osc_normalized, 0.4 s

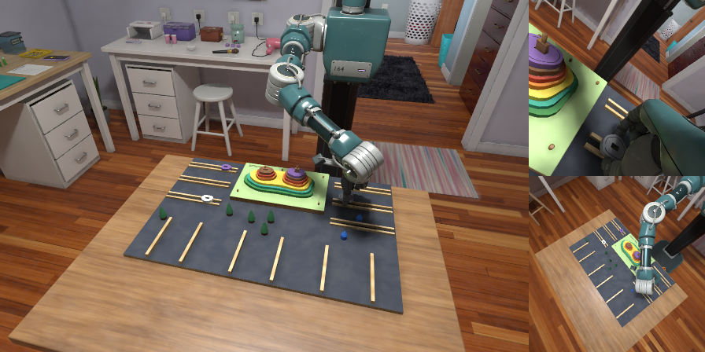R 514 45 39, 0 0 -100, -100 4 0, 17, tips 15 25 124, 15 69 125, 6 45 64, -10 42 57, -22 41 53. Camera 1282 -30 667, -78 -17 -60, -21 98 0

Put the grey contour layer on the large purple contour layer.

[-0.001, 0.004, 0.065, 0.000, 0.000, 0.000, 0.97, 0.000, 0.000, 0.000, 0.000, 0.000, 0.000, 0.000, 0.000, 0.000, 0.000, 0.000, 0.000, 0.000, 0.000, 0.000]
